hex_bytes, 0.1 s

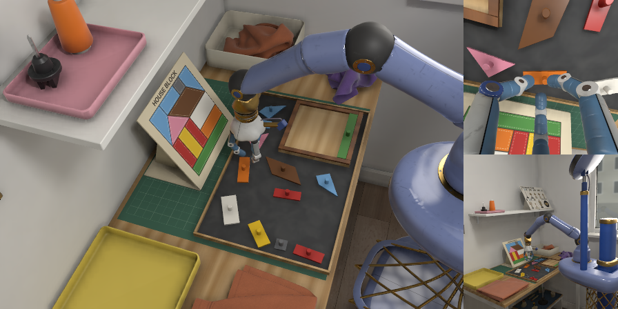R -34 1013 840, 0 100 0, -59 0 -81, 22, tips 0 -19 146, 16 10 146, -17 10 147. Base. Camera 1092, -6 77 64, 100 8 0

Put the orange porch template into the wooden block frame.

7D982C80B800800800D83800800800800800800800800800800800800
